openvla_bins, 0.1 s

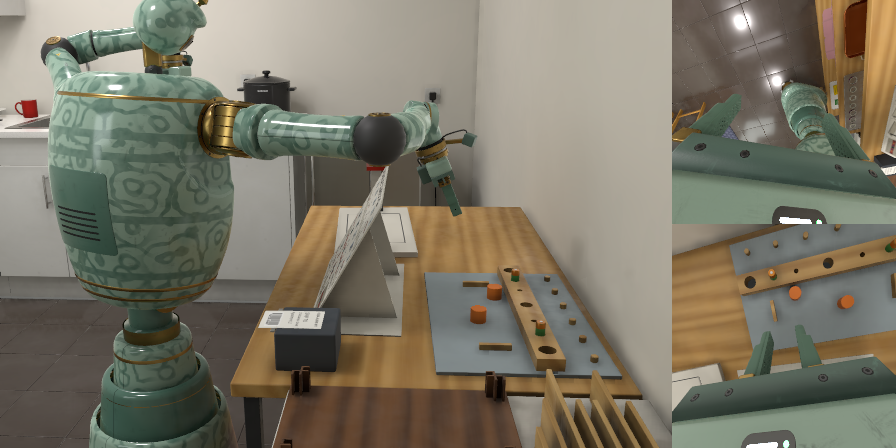R 260 -36 1521, 40 88 25, -6 29 -95, 31. L -448 -315 1930, 2 96 28, 83 14 -55, 110. Base. Camera 609, -2 -96 -28

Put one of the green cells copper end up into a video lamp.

135 140 114 129 128 129 72 128 128 128 128 128 128 255 128 128 128
